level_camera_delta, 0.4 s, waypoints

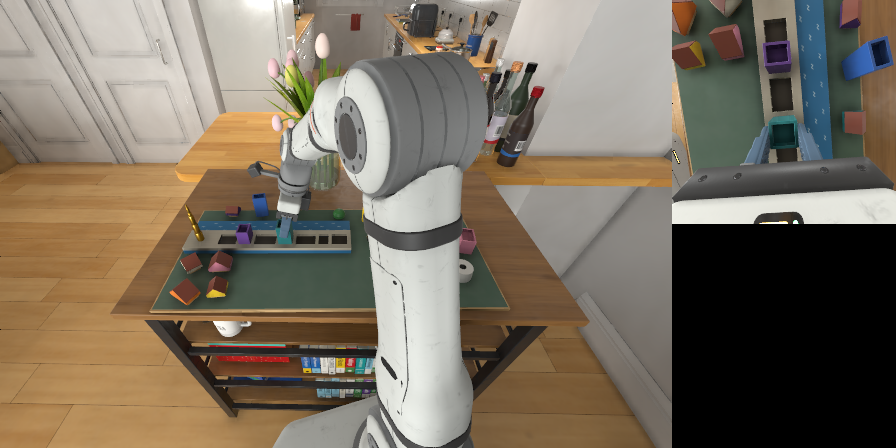R -128 482 525, -25 97 0, 0 0 100, 36. Base. Head -15 42. Camera 553, 0 67 74, 100 0 0

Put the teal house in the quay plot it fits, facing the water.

R500500500500500500514 B500500500
